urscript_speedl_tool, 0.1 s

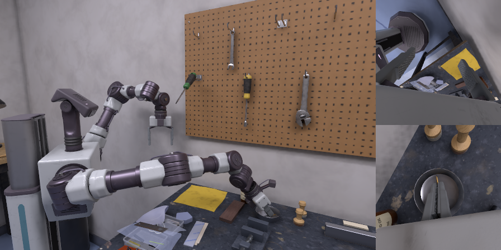R 335 515 829, 60 79 11, 18 -1 -98, 2. L -144 286 1137, -2 100 -4, 100 2 9, 104. Camera 521, 0 17 99, 100 1 0

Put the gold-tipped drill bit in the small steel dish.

speedl(in_tool([0.000, 0.000, 0.000, 0.00, 0.00, 0.00]), a=5) # right
rq_move(255) # right
speedl(in_tool([0.000, 0.000, 0.000, 0.00, 0.00, 0.00]), a=5) # left
rq_move(0) # left
